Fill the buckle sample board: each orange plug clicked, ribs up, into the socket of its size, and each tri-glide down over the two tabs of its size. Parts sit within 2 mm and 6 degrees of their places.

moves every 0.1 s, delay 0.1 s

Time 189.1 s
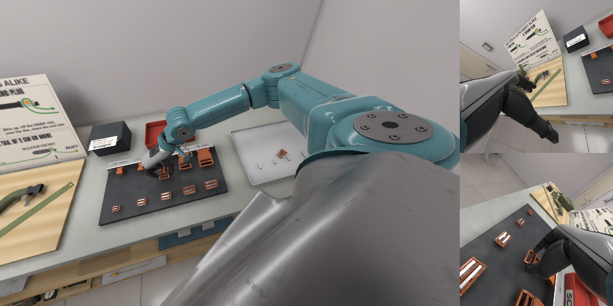C551 R441620323499600504404500474016t515525624i516568625m507545563e532554349 L385574255500600500575500434096t515512623i521394624m504394625e393575187 E451552

hold
hold
R499500501
R498500502
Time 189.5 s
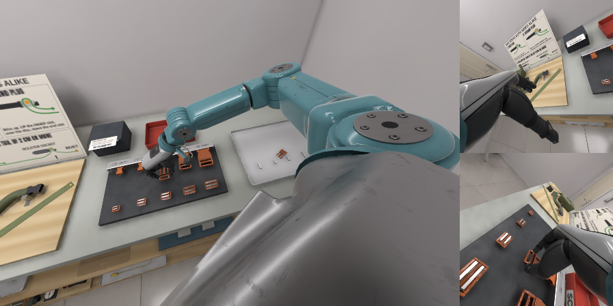C551 R441620323499600504404500474016t515525624i516568625m507545563e532554349 L385574255500600500575500434096t515512623i521394624m504394625e393575187 E451552

R498500503
hold
R499500502
hold
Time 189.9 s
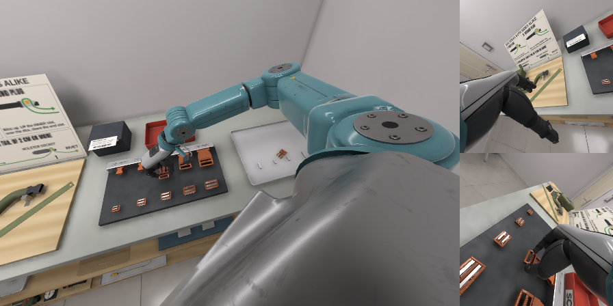C551 R441620324499600504404500474016t515525624i516568625m507545563e531554349 L385574255500600500575500434096t515512623i521394624m504394625e393575187 E451552

hold
hold
R499500501t502520495i502481495
R499500503t503521494i503480494
R498499505i503480494
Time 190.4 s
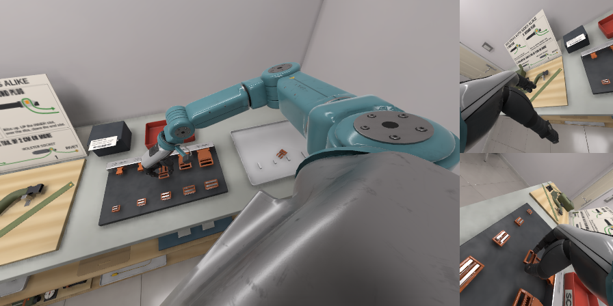C551 R440620325499600504404500474016t515525624i515567625m507545563e531554349 L385574255500600500575500434096t515512623i521394624m504394625e393575187 E451552

R498499506t502521494
R497500507
R498501507
R498501508
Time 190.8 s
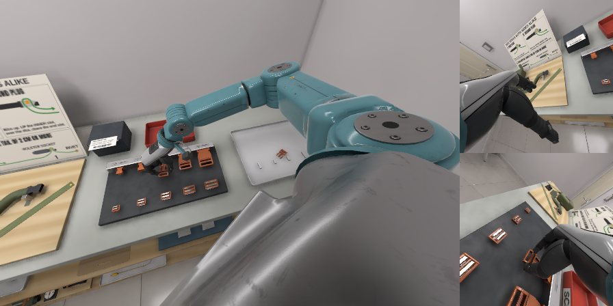C551 R440620327499600503404500474016t517525624i516567626m507545563e531554349 L385574255500600500575500434096t515512623i521394624m504394625e393575187 E451552

R498500509
R498500508
R498500507
R498500507
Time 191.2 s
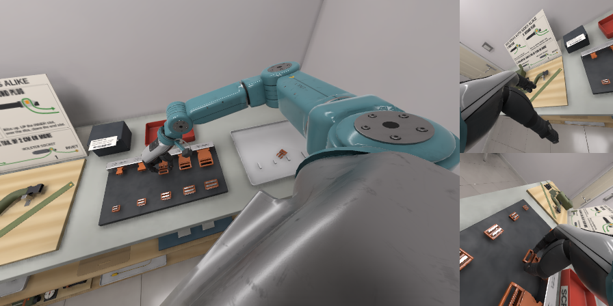C551 R439620330499600503404500474016t517525624i516567626m507545563e531554349 L385574255500600500575500434096t515512623i521394624m504394625e393575187 E451552

R498500507t499521494
R498501506
R498501505
R498500504
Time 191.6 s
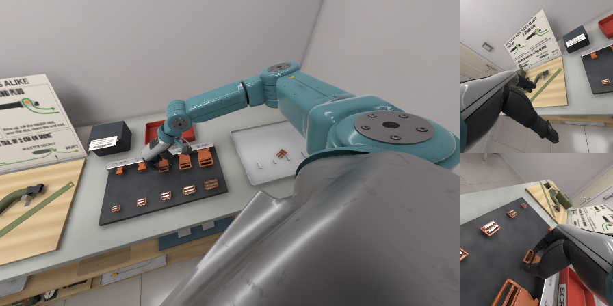C551 R439620331499600503404500474016t516525624i516567626m507545563e530554349 L385574255500600500575500434096t515512623i521394624m504394625e393575187 E451552

hold
hold
R499500501
R500499498
R500499497
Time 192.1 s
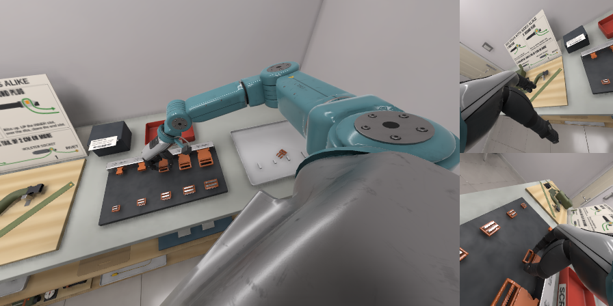C551 R438620331499600504404500474016t516525625i516567626m507545563e530554349 L385574255500600500575500434096t515512623i521394624m504394625e393575187 E451552

R501500495
R501499494
R501499493500500500500
R501499493
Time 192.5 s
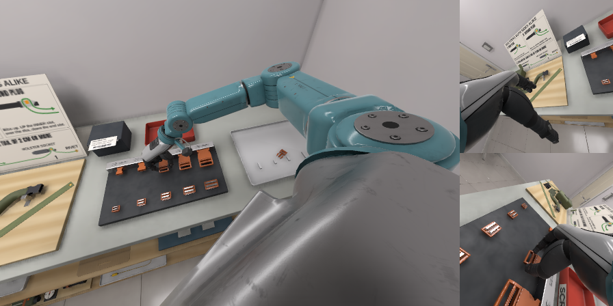C551 R439620330499600504403500474016t513525624i515567625m507545563e531554349 L385574255500600500575500434096t515512623i521394624m504394625e393575187 E451552

hold
hold
hold
R500499497t503511498i502490498
R500499498t501500500i500499500
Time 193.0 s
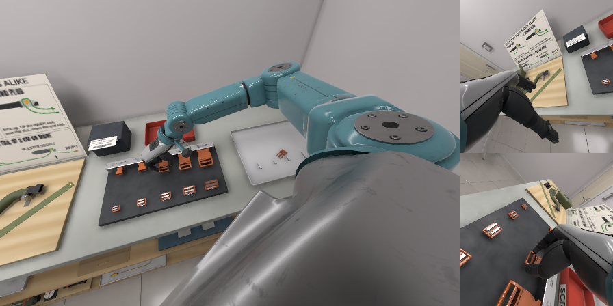C551 R439620330499600504403500474016t512525624i515567625m507545563e531554349 L385574255500600500575500434096t515512623i521394624m504394625e393575186 E451552

Rt500499500i500501500
Rt500499500i500502500
Rt500499500i500502500
Rt500498500i500503500
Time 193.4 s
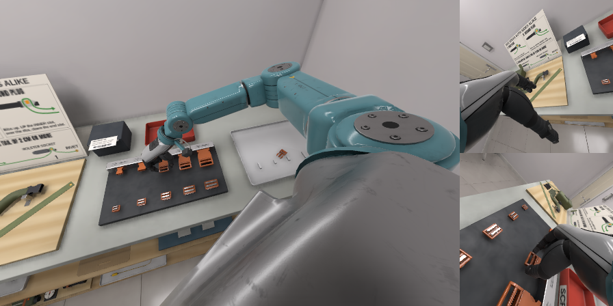C551 R439620329499600504403500474019t512523625i515569626m507545563e531554349 L385574255500600500575500434096t515512623i521394624m504394625e393575187 E451552

R499498500t502495500i500504500m500499504
R499495500t503496500m500500506
R501491499t503498500m500500506
R503488499m500500506
